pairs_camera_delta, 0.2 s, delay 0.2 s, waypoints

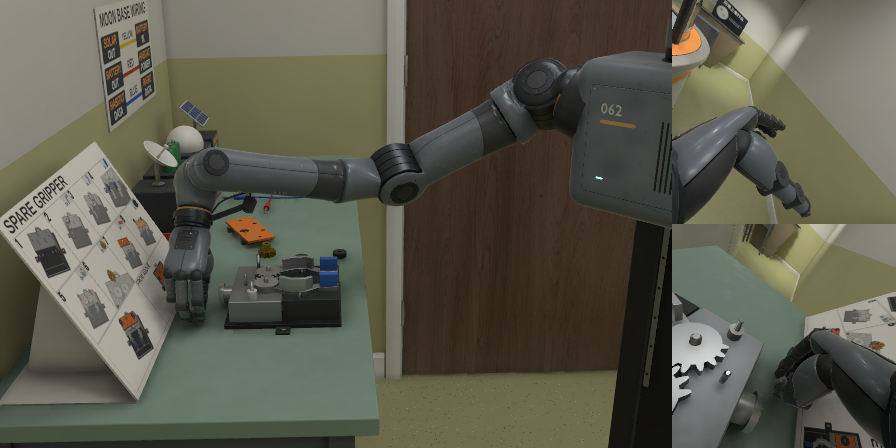R -227 142 1243, 2 94 34, -14 34 -93, 7, tips 16 35 123, 24 57 125, 6 59 124, -13 40 64. L 418 18 731, -97 19 13, 5 -37 93, 96, tips 17 13 122, 29 -106 123, 6 -107 125, -18 -107 121. Camera 1396, -2 -94 -34

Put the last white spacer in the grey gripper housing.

R: position x=+18 y=-67 z=-3 rotation rx=-3.4 ry=+5.1 rz=+11.4 grip=-7 thumb thumb_x=+1 thumb_y=+9 thumb_z=-3 index index_x=+0 index_y=-4 index_z=-1 middle middle_x=+0 middle_y=-3 middle_z=-1 ring ring_x=+0 ring_y=+0 ring_z=-5 | L: position x=+0 y=+0 z=+0 rotation rx=+0.0 ry=+0.2 rz=+0.1
